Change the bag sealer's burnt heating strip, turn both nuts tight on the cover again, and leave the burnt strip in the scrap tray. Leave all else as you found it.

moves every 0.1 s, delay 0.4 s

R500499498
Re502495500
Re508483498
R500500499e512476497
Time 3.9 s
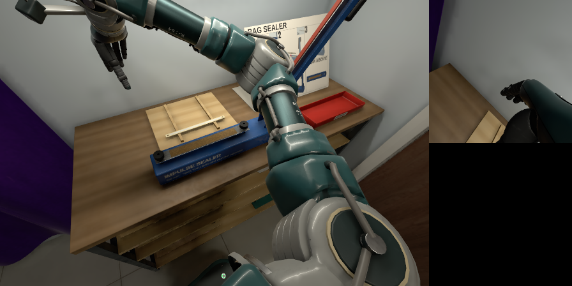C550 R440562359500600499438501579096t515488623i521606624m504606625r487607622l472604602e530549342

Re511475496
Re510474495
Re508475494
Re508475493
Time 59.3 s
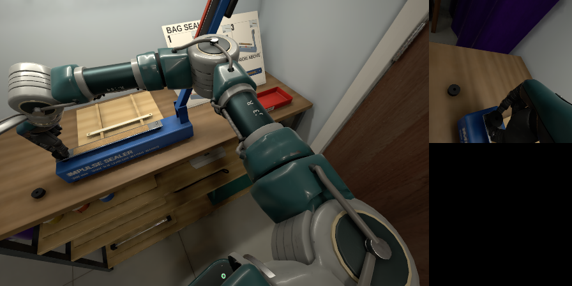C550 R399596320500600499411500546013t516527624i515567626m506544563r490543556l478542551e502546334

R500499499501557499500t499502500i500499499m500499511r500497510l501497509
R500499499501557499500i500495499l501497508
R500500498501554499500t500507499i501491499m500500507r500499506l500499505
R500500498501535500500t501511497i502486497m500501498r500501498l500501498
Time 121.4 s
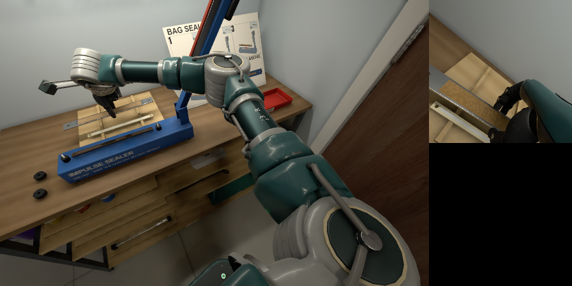C550 R412604374499600501451499587028t515525624i524568625m507568625r490542556l478542551e507556337

R500504498
hold
R500500498
hold
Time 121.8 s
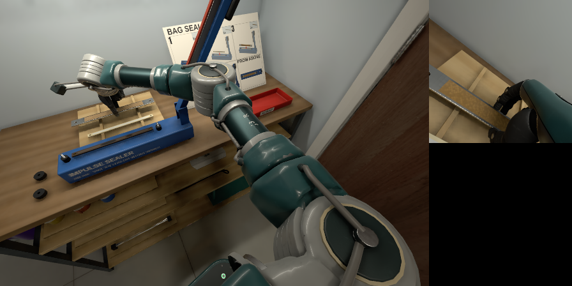C550 R410611380499600501453498588028t515525624i524568625m507568625r490542556l478542551e503559336

R501500499
R503501499
R504502499499499501500
R505504500
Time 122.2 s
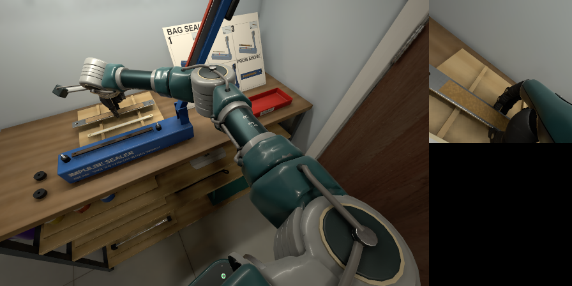C550 R409611380499600502453498588028t515525624i524568625m507568625r490542556l478542551e503559336

R504504500
R502503499
hold
hold
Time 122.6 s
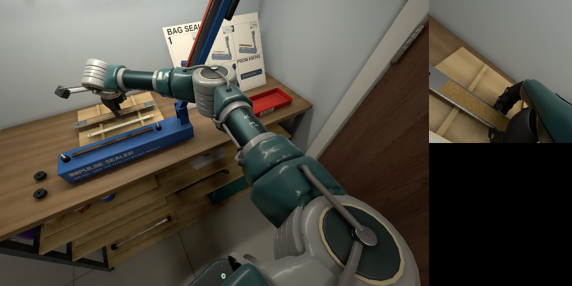C550 R411613380498600501452498588028t515525624i524568625m507568625r490542556l478542551e505560336

hold
hold
R500500499
R500501498
